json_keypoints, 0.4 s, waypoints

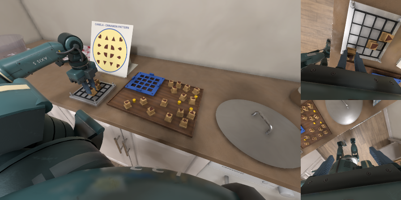R 323 -140 1361, 0 0 -100, 0 -100 0, 110. L 278 535 989, 0 0 -100, 96 28 0, 22. Base. Head 37 44. Camera 95 49 1347, 57 43 -70, 60 -80 0
{"right": {"points": [323.3, -139.9, 1481.1, 323.3, -74.8, 1361.2, 323.4, -204.8, 1361.1]}, "left": {"points": [278.0, 534.5, 1109.0, 297.9, 540.8, 989.0, 257.7, 529.2, 989.0]}, "base": [0.0, 0.0, 0.000], "head": [0.641, 0.773]}

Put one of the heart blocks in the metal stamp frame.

{"right": {"points": [323.3, -139.7, 1481.1, 323.3, -74.7, 1361.2, 323.4, -204.7, 1361.1]}, "left": {"points": [278.6, 534.2, 1081.9, 293.8, 539.6, 961.8, 262.1, 530.8, 961.9]}}
